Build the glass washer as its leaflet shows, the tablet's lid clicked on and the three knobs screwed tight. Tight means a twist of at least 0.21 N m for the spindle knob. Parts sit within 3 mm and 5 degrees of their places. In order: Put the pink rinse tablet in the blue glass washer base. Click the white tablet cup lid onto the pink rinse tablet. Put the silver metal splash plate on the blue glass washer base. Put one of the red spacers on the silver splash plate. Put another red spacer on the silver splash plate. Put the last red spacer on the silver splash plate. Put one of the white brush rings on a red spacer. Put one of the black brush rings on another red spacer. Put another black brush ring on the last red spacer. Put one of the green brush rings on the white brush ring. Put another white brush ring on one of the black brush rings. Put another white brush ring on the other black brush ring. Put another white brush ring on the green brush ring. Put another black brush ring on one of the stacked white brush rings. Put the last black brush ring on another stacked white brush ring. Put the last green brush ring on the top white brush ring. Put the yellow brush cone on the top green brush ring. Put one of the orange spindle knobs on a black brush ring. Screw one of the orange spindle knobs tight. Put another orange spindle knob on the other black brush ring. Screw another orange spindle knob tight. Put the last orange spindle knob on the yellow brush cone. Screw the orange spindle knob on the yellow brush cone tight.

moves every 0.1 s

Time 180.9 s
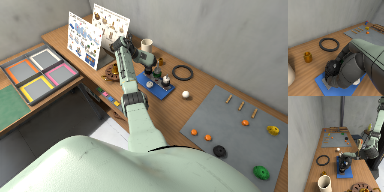C556 R506661425509591541597502476036t519519649i519594650m508554576r486551568e489624322

Ri500507500m500499508r501498507
Ri500504500m500498509r501497508
R500497499i500501500m500500507r501498508
R501486499i500499500m500500505
R503474498500499500500m500501504r500500503
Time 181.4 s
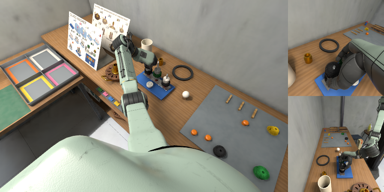C556 R507656425509591541597502476043t519513649i519600650m508552587r487548578e489624322

R511469493500496500500
R520469488500493500500r500500501
R525475483500493500500t500499500i500501500
R526484475500494500500
R526491469500494500500
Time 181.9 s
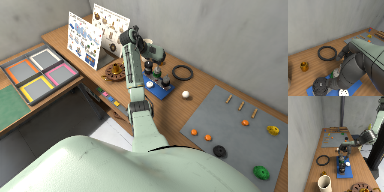C556 R516643417504591542599502486044t519513649i519600650m508553589r487548579e495632317

R527495464500494500500
R531499459500494499500
R534505457499494499500
R535509456499494500500
R534512455500495500500
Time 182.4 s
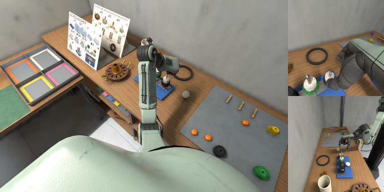C556 R535644392498591542600502500045t519512649i519600650m508553589r487548579e506649300

R532513455500496500500
R530513456499496500500
R530513456499496499500
R530512455499496499500t500499500
R530511454500496500500
